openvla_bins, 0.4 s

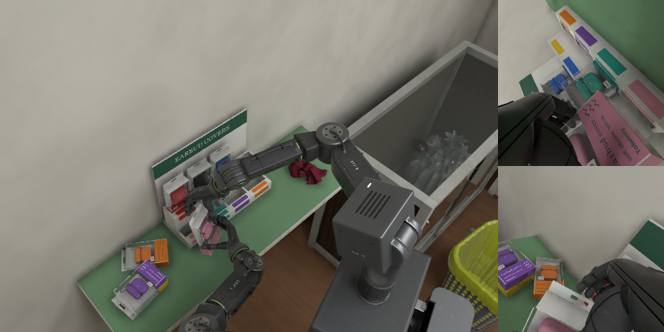R -149 148 1360, -9 83 55, -92 -29 28, 56, tips 13 5 104, 18 74 106, 4 74 105, -10 74 102, -23 75 92. L -121 209 1418, -94 -16 32, -33 71 -62, 81, tips 12 15 101, 17 -84 106, 3 -81 106, -10 -82 102, -23 -79 90. Base. Camera 2207, 3 -65 -76

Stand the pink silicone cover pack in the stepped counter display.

131 134 132 128 128 128 134 128 133 128 128 123 128 128 123 128 128 122 128 128 122 128 128 128 128 128 128 128 224 128 128 128 128 128 128 128 128 128 128 128 128 128 128 128 128 128 128
